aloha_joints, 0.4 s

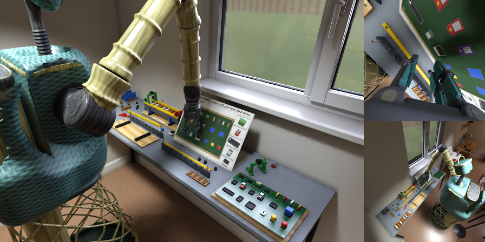R joints 139 4 9 123 -30 -19 -6, 600 -173 863, -1 -1 -100, 62 -78 0, 38. Torso joints 624. Base. Camera -218 -926 1515, 62 63 -47, 71 -71 -1
[2.425, 0.077, 0.158, 2.153, -0.528, -0.338, -0.099, 0.34, 0.624, 0.000, 0.000, 0.000]

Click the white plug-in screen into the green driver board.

[2.413, -0.083, 0.266, 2.090, -0.337, -0.355, 0.139, 0.34, 0.623, 0.000, 0.000, 0.000]
